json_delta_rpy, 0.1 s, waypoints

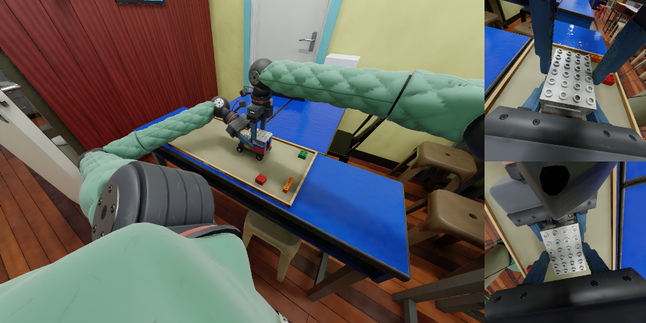R 476 491 864, 0 -1 -100, 93 36 0, 63. L 472 502 816, 31 -81 -50, -93 -36 0, 63. Camera 105 77 1218, 42 60 -68, 82 -58 0

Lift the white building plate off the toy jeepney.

{"right": {"position": {"x": 0.0, "y": 0.0, "z": 12.0}, "rotation": {"roll": 1.1, "pitch": 0.3, "yaw": -0.1}, "grip": 0.48}, "left": {"position": {"x": 0.2, "y": 0.1, "z": -3.8}, "rotation": {"roll": 0.3, "pitch": 0.4, "yaw": 0.0}, "grip": 0.52}}
